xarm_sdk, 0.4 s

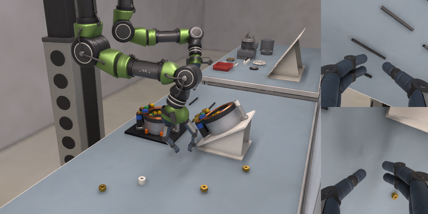R 407 -281 858, 28 -7 -96, 96 10 27, 28, tips 0 -23 145, 12 22 146, -12 22 146. L 362 259 892, 0 0 -100, 22 -98 0, 26, tips 0 22 146, 12 -21 147, -12 -21 147. Base. Camera 548 -1153 1365, -22 90 -38, 97 24 0
right.set_servo_cartesian([407.0, -280.6, 857.9, 164.2, 5.3, 94.7])
right.set_gripper_position(188)
right.move_thumb(0.0, -23.2, 145.5)
right.move_index(11.5, 21.6, 146.5)
right.move_middle(-11.5, 22.0, 146.2)
left.set_servo_cartesian([362.3, 258.6, 892.3, 179.8, 0.0, 12.6])
left.set_gripper_position(174)
left.move_thumb(0.0, 22.1, 145.5)
left.move_index(11.5, -20.8, 146.7)
left.move_middle(-11.5, -20.6, 146.6)
base.move(0.0, 0.0, 0.0)

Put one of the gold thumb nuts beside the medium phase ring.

right.set_servo_cartesian([464.8, -366.3, 854.2, 174.8, 5.3, 132.6])
right.set_gripper_position(185)
right.move_thumb(0.0, -22.4, 145.5)
right.move_index(11.5, 21.4, 146.4)
right.move_middle(-11.5, 22.1, 146.1)
left.set_servo_cartesian([362.3, 258.4, 892.3, 179.9, 0.0, 12.6])
left.set_gripper_position(173)
left.move_index(11.5, -20.9, 147.1)
left.move_middle(-11.5, -20.7, 147.2)
base.move(0.1, 0.0, 0.0)
